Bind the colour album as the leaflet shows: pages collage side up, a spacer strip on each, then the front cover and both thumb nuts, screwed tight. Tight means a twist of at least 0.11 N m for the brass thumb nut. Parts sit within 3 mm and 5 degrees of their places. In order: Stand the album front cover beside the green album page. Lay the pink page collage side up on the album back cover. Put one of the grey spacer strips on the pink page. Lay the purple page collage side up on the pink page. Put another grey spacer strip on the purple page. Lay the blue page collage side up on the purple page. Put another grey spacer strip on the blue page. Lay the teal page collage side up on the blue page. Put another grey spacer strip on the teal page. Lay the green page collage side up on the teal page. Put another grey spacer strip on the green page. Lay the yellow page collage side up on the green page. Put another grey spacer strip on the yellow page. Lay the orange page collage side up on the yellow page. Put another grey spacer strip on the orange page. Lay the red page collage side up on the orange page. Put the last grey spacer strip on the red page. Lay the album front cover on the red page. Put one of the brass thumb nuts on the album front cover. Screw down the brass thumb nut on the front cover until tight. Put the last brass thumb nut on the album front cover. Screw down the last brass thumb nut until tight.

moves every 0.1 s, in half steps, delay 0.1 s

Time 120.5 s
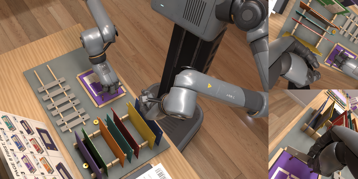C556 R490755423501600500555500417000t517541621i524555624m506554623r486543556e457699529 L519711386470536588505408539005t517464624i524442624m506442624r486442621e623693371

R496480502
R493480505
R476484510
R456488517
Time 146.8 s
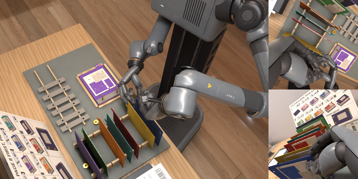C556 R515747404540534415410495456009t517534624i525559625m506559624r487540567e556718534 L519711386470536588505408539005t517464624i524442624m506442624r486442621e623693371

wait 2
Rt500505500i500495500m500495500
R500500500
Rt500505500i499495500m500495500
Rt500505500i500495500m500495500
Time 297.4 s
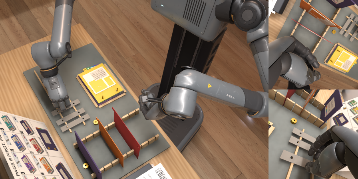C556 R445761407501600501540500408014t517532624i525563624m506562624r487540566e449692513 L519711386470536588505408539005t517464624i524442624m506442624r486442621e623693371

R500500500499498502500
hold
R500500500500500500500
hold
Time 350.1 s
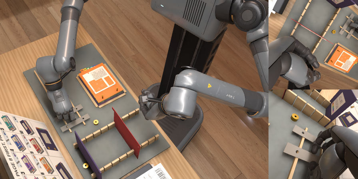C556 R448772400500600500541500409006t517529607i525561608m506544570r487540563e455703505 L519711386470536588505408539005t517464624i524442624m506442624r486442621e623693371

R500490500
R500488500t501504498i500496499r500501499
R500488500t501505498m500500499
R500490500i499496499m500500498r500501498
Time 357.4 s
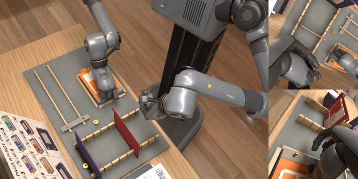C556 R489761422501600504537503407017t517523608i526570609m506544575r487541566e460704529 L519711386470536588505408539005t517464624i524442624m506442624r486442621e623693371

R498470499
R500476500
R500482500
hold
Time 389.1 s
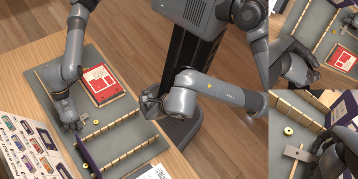C556 R456770390500600500542500409006t517529608i525559609m506544570r487541563e460710497 L519711386470536588505408539005t517464624i524442624m506442624r486442621e623693371

R500488500
R500490500
R502494501
hold
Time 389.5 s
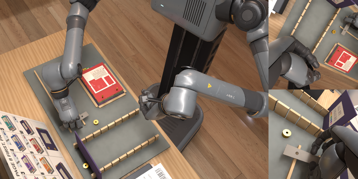C556 R456768390500600500542500409006t517529608i525559609m506544570r487541563e459709497 L519711386470536588505408539005t517464624i524442624m506442624r486442621e623693371

hold
hold
R500496500
R500492500
R500488500
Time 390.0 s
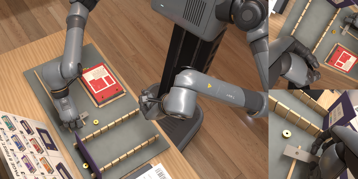C556 R456767390500600500542500409006t517529608i525559609m506544570r487541563e459709497 L519711386470536588505408539005t517464624i524442624m506442624r486442621e623693371

R501482503
R506472506
R512466511
R525466521
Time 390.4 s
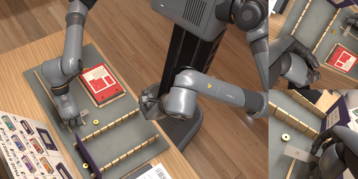C556 R458762391500600499542499409006t517529608i525559609m506544570r487541563e458708499 L519711386470536588505408539005t517464624i524442624m506442624r486442621e623693371

R534470533501502498500
R547482547501504498500
R555492557501504498500
R563496563501504498500
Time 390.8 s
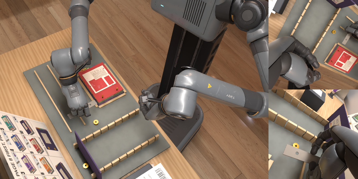C556 R466757399501600500541499409006t517529608i525559609m506544570r487541563e458708506 L519711386470536588505408539005t517464624i524442624m506442624r486442621e623693371

R564498566502504497500
R564500566502504497500
R560502564501504498500
R554508556501504498500
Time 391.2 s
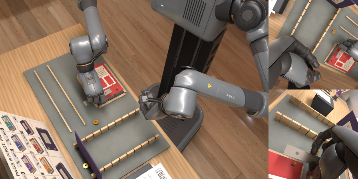C556 R481757414502600500537499407006t517529608i525559609m506544570r487541563e463709525 L519711386470536588505408539005t517464624i524442624m506442624r486442621e623693371

R543512545
R529516530503502499500
R518518517
R509514508
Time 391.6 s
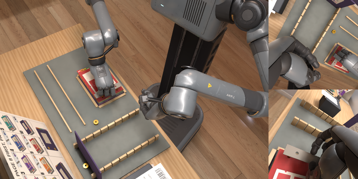C556 R488760422503600501535500406006t517529608i525559609m506544570r487541563e467709531 L519711386470536588505408539005t517464624i524442624m506442624r486442621e623693371

R505510503t501505498
hold
hold
hold
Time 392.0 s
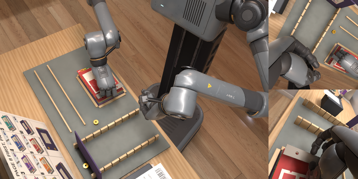C556 R488761422503600501536500407006t517529608i525559609m506544570r487541563e467710531 L519711386470536588505408539005t517464624i524442624m506442624r486442621e623693371

R500502500
R500504500
R503506499
R503506499499498502500
hold
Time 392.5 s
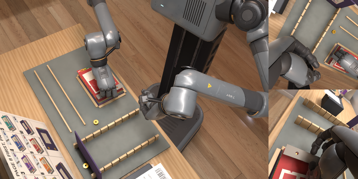C556 R489762422503600501536500407006t517529608i525559609m506544570r487541563e467710531 L519711386470536588505408539005t517464624i524442624m506442624r486442621e623693371

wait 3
R502502501
R502506501
R500506500
R500506500
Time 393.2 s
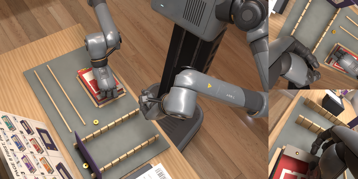C556 R489763422502600501536500407006t517529608i525559609m506544570r487541563e468710531 L519711386470536588505408539005t517464624i524442624m506442624r486442621e623693371

R500506500
R500504500
R501502498
hold
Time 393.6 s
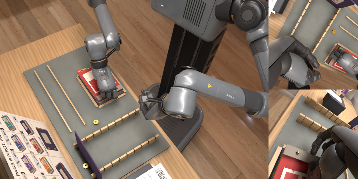C556 R489765422502600501536500407006t517529608i525559609m506544570r487541563e468711531 L519711386470536588505408539005t517464624i524442624m506442624r486442621e623693371

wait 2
Rt501502499i500498499
Rt499500500i500499500
Rt500499500i500501500
Rt500498500i500502500
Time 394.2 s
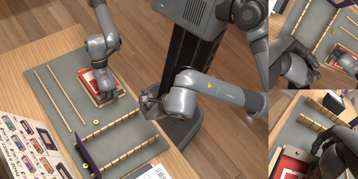C556 R489765422502600501536500407006t517529608i525559610m506544570r487541563e468711531 L519711386470536588505408539005t517464624i524442624m506442624r486442621e623693371

Rt500497500i500503500
Rt500495500i500507500m500500501r500500501
Rt501494500i501509500m500500503r500500502
Rt501497500m500500503r500500503
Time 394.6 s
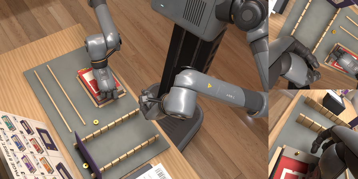C556 R489765422502600501536500407015t517523608i526567609m506544572r487540564e468711531 L519711386470536588505408539005t517464624i524442624m506442624r486442621e623693371

Rm500500503
Rr500500502
hold
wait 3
R500494500
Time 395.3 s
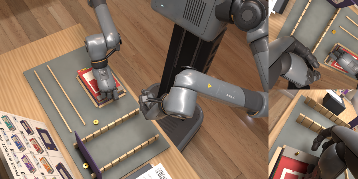C556 R489765422502600501536500407018t518523608i526570610m506544574r487540567e468711531 L519711386470536588505408539005t517464624i524442624m506442624r486442621e623693371

R498488499
R500478500
R501470503
R499468502
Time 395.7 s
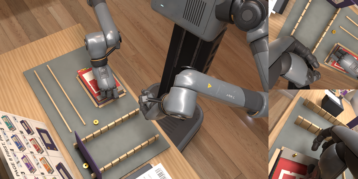C556 R489760422502600501536500407018t518523608i526570610m506544574r487540567e467710531 L519711386470536588505408539005t517464624i524442624m506442624r486442621e623693371

R500468500
R500474500
R500484500
R500492500
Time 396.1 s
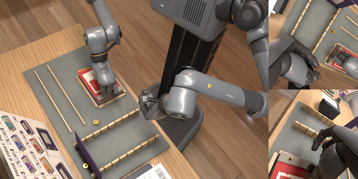C556 R489755422502600501536500407018t518523608i526570610m506544574r487540567e465708531 L519711386470536588505408539005t517464624i524442624m506442624r486442621e623693371

hold
hold
hold
R505502507
R512506516
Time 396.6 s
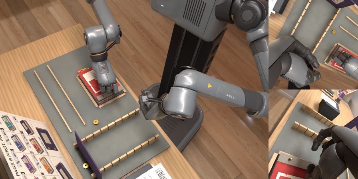C556 R489755422502600501536500407018t518523608i526570610m506544574r487540567e466708532 L519711386470536588505408539005t517464624i524442624m506442624r486442621e623693371

R523510529
R532514541
R540516548
R540516548
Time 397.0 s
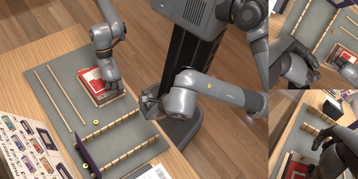C556 R495757430502600501536500407018t518523608i526570610m506544574r487540567e470707539 L519711386470536588505408539005t517464624i524442624m506442624r486442621e623693371

R533516539
R526518531
R515522518
R505522507
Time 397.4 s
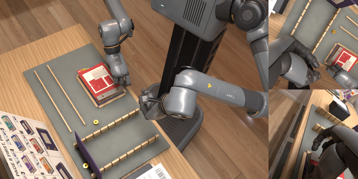C556 R501761437502600501536500407018t518523608i526570610m506544574r487540567e473706545 L519711386470536588505408539005t517464624i524442624m506442624r486442621e623693371

R500520500
R500518500
R500516500
R498512499
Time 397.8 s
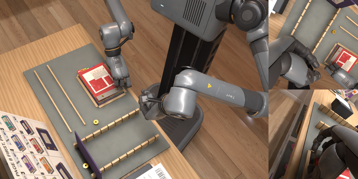C556 R501765437502600501536500407018t518523608i526570610m506544574r487540567e475707545 L519711386470536588505408539005t517464624i524442624m506442624r486442621e623693371

R497506498
R495502497
R495500497
R497500498
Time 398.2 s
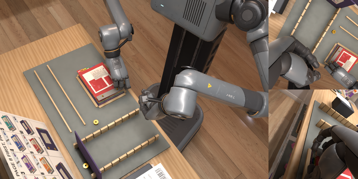C556 R500766437502600501536500407018t518523608i526570610m506544574r487540567e475707545 L519711386470536588505408539005t517464624i524442624m506442624r486442621e623693371

R497500498
hold
R498500499
R498500499
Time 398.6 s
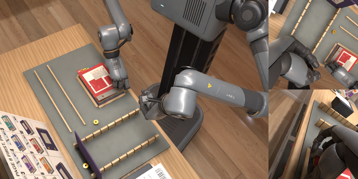C556 R500766436502600501536500407018t518523608i526570610m506544574r487540567e474707545 L519711386470536588505408539005t517464624i524442624m506442624r486442621e623693371

hold
R498500499
hold
hold
